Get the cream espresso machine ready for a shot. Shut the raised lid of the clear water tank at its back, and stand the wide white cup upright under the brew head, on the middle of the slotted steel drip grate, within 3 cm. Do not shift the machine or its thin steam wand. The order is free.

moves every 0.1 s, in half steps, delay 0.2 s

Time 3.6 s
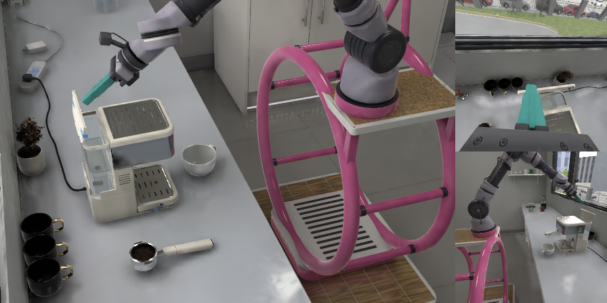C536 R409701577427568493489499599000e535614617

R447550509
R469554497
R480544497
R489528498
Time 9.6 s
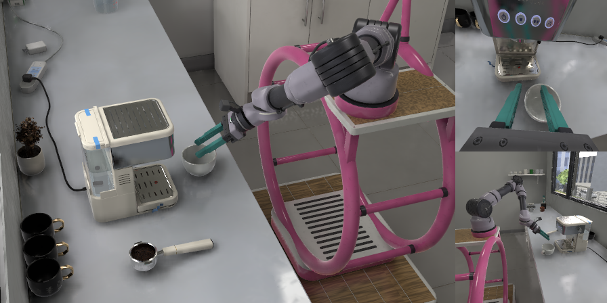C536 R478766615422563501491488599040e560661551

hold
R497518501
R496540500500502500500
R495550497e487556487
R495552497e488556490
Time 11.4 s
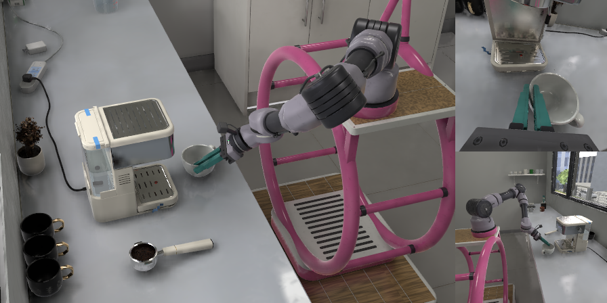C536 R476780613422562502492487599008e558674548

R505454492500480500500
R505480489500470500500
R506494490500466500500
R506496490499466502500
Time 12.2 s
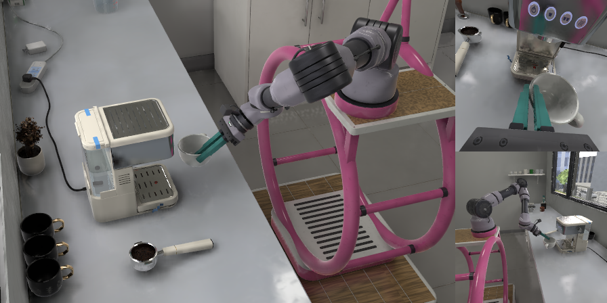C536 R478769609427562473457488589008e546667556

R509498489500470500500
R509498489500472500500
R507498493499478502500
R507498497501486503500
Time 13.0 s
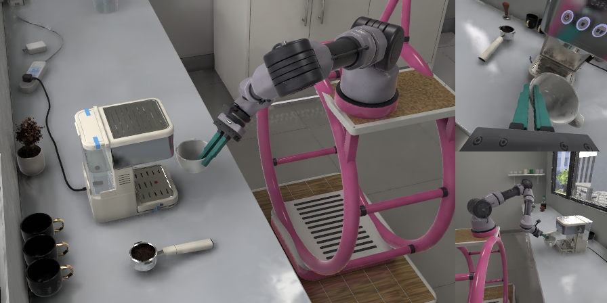C536 R481770604439562451431488571008e535669562

hold
R483498494
R463498484
R447500476502500501500
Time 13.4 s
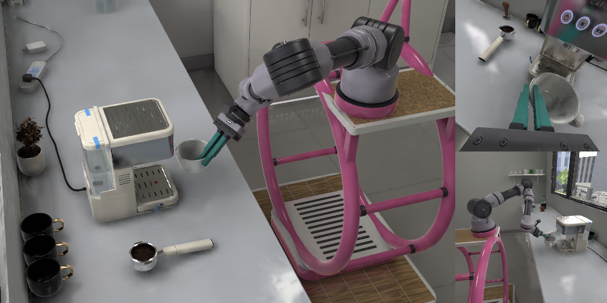C536 R480770604439562451431489571008e535669562

R439500473
R437500472
R440500474501500503500
R448500477
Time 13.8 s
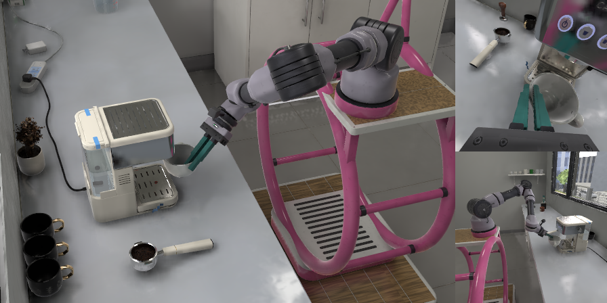C536 R468771599439563451431488571008e538671560

R456500480
R463500484
R468502487
R481506493
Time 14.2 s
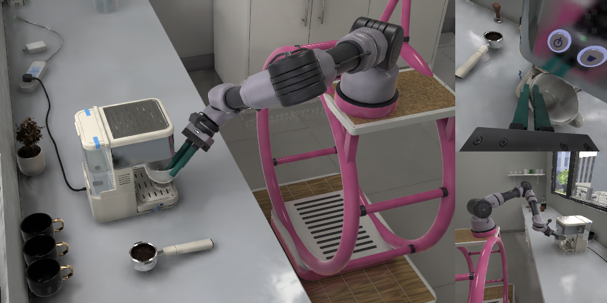C536 R457772593439562451430488571008e538674559

R494510499
R502506501
hold
hold
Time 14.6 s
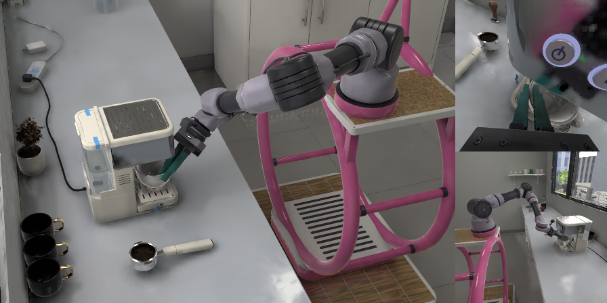C536 R453774592439562451431488571008e537677559

R502500501500500500528
R501498503
hold
hold
hold
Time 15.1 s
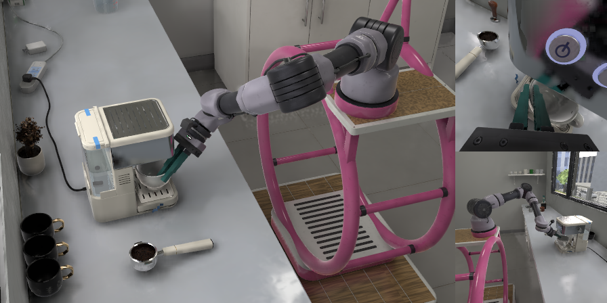C536 R453774592439562451431487571016e537677559

R503496502
R515486510
R529474521
R541464528
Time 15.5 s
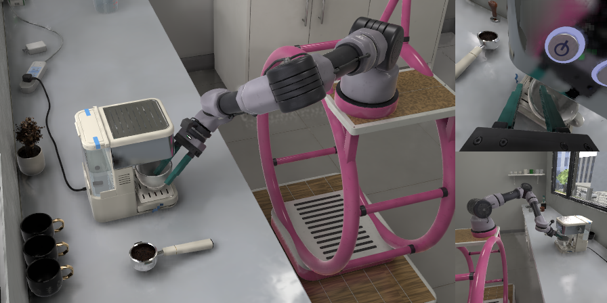C536 R455773592439562451431487571036e537676559

R547458530
R558452532
R568448531
R570448527
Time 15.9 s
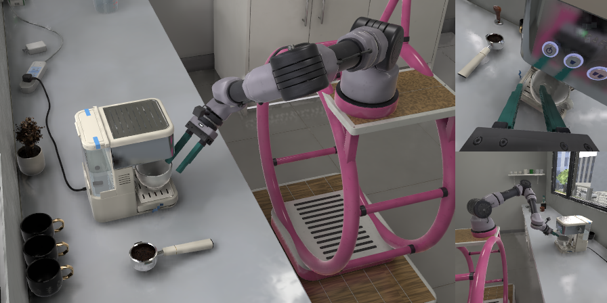C536 R465765598438562452431487571036e539667560

R565452524
R551462520
R535474515
R519486507
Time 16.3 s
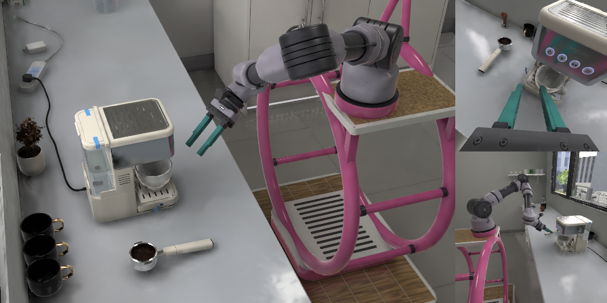C536 R478755603438562452431487571036e543657562

hold
hold
hold
hold
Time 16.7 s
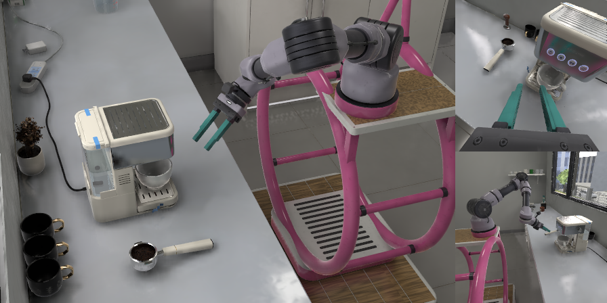C536 R480753604439562451431487571036e544655562

R501498503
hold
R501498503
hold
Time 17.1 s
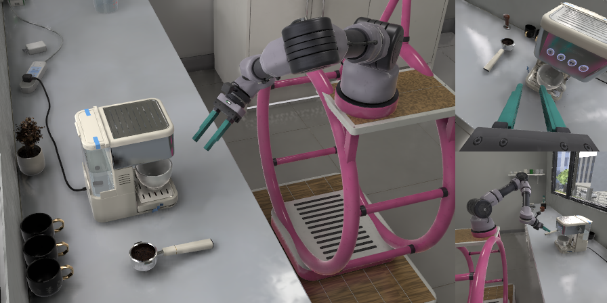C536 R480754604439562451431487571036e544655562

hold
hold
hold
hold
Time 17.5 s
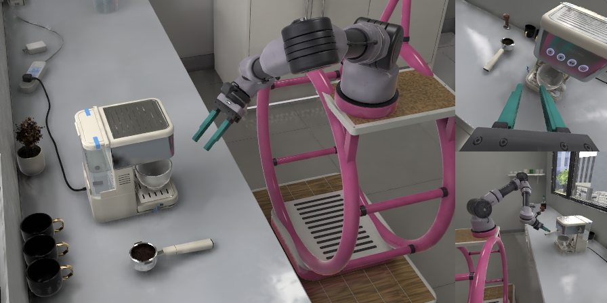C536 R480754604439562451431487571036e543655562

done
